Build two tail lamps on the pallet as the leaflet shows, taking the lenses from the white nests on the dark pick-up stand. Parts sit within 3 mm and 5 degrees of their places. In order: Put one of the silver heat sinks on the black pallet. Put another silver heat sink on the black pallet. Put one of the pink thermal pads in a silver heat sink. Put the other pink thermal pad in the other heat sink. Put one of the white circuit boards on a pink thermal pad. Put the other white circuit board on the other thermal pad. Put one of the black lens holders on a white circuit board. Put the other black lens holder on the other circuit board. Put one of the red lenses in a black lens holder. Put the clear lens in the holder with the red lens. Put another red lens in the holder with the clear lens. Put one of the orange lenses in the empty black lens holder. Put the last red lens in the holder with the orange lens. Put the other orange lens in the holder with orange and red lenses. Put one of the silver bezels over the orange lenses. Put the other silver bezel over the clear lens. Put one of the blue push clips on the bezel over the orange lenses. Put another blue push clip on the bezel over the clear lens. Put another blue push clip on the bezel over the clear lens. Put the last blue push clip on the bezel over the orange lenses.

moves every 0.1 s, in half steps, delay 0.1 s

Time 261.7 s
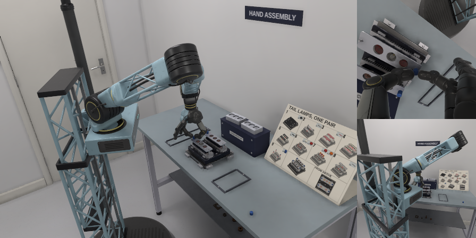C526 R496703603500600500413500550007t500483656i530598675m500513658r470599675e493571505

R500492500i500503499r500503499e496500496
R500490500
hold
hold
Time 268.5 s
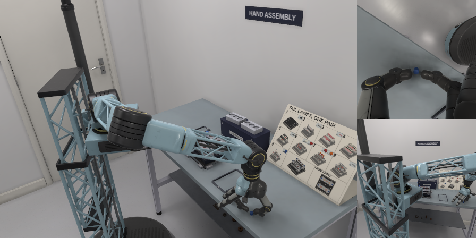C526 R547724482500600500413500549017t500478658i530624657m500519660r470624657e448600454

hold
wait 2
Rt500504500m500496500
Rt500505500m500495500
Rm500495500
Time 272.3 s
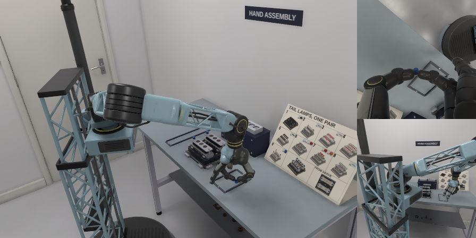C526 R537705510500600499409501542006t500483658i530596675m500513660r470597675e447583459

R464480606502492500500e527476523
R464482606502492500500e529478526
R465482604502490502500e535480528
R464482604502490502500e538482530
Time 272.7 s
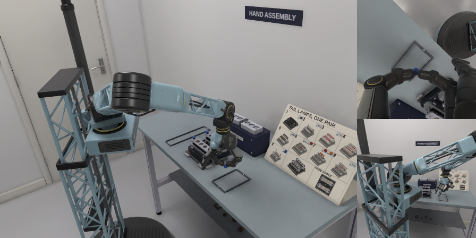C526 R527701536501600499407501536006t500483658i530595676m500513660r470595676e452576464

R464482606502492502500e542482532
R462482606502492502500e546482538
R465484602502490500500e548486541
R467490594502492500500e546490538
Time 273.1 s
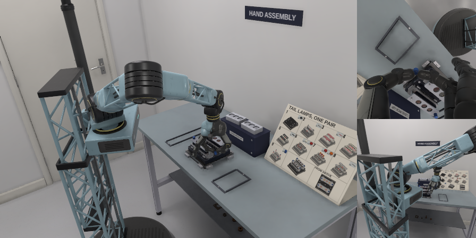C526 R519697558500600500404500530006t500483658i530595676m500513660r470595676e461572472

R474500577502494502500e544498534
R483508553500496502500e539506526
R488514529500496500500
R493514512502498500500
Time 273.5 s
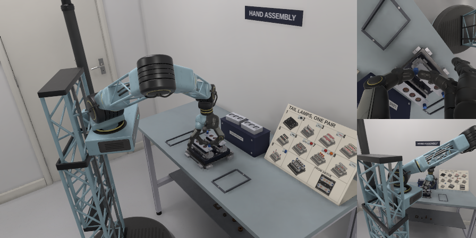C526 R513697573500600499403500526006t500483658i530595676m500513660r470595676e471571480

R498510502
hold
hold
R500500500
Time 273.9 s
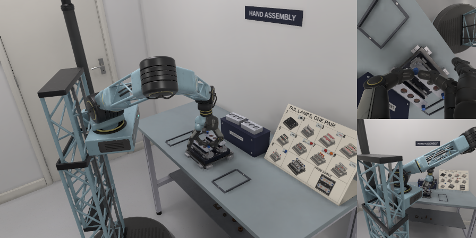C526 R513699573500600500403500525006t500483658i530595676m500513660r470595676e473572481

hold
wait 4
R500500502
R500502502
R500506502
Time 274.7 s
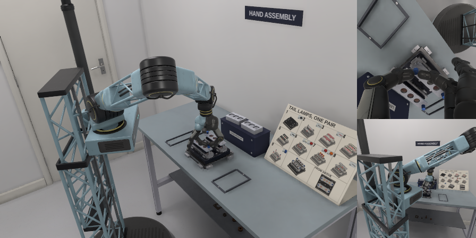C526 R513699574500600500403500525006t500483658i530595676m500513660r470595676e473572481

R500508500
R500506500
R500506500
R500506500
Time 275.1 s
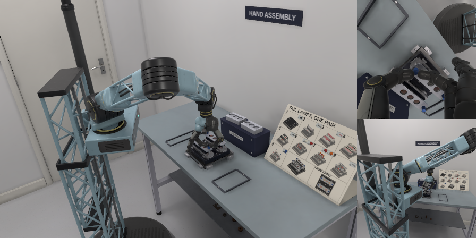C526 R513701574500600500403500525006t500483658i530595676m500513660r470595676e474573481

R500506500
R500504500
hold
hold
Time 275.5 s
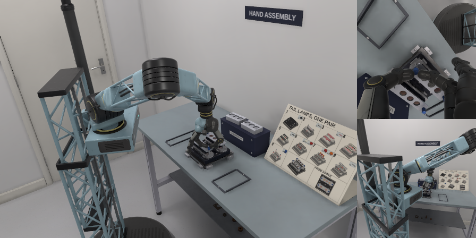C526 R513702574500600500403500525006t500483658i530595676m500513660r470595676e474574481

R500504500
R500508500
R500510500
R498514500
R498516500
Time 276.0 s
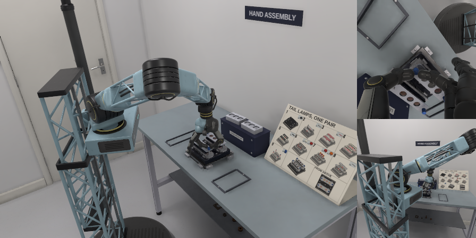C526 R513702574500600500403500525006t500483658i530595676m500513659r470595676e475574481

R500518500t500503499i500503499m500495499r500503498
Ri500505498m500494499r500505497
R498514500i500506497r500506497e506514496
R498506500e502508496
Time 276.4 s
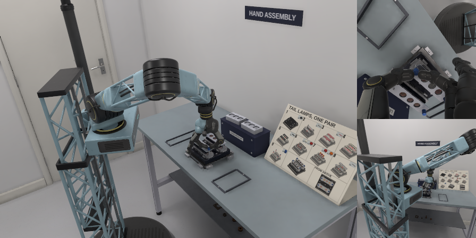C526 R513703574500600500403500525007t500483656i530597675m500513658r470597675e475574482

R498498500i500504498r500504498e498500498
R500492500e496496500
R500490500
hold
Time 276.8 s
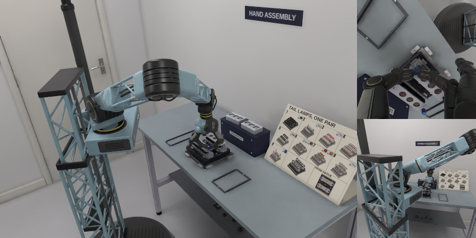C526 R513702574500600500403500525006t500482658i530602672m500512660r470602673e475574481

hold
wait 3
R500500498t500502499m500497499
R500504498t500499500m500499500
Rm500501500
